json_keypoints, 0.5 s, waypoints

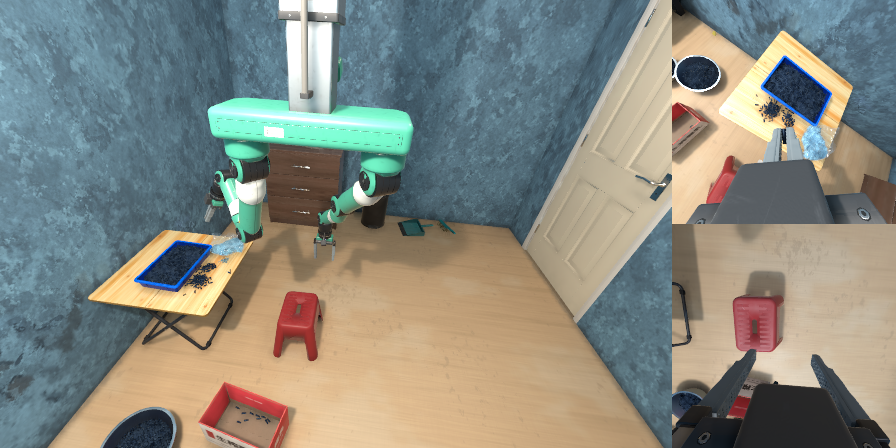R 336 10 638, 0 0 -100, 0 -100 0, 80. L 190 518 898, 2 50 -87, 76 56 34, 6. Base. Camera -777 -164 1587, 83 9 -55, 14 -99 5
{"right": {"points": [336.0, 10.6, 758.5, 336.0, 60.5, 638.4, 336.0, -39.5, 638.5]}, "left": {"points": [188.2, 457.7, 1001.6, 200.2, 525.1, 902.2, 180.3, 510.5, 893.4]}, "base": [0.0, 0.0, 0.000]}

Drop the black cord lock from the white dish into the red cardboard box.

{"right": {"points": [335.6, 10.8, 757.9, 335.6, 60.8, 637.9, 335.6, -39.2, 637.9]}, "left": {"points": [188.4, 458.0, 1001.3, 199.4, 524.8, 901.6, 181.3, 511.5, 893.5]}, "base": [-99.6, -28.6, 0.055]}
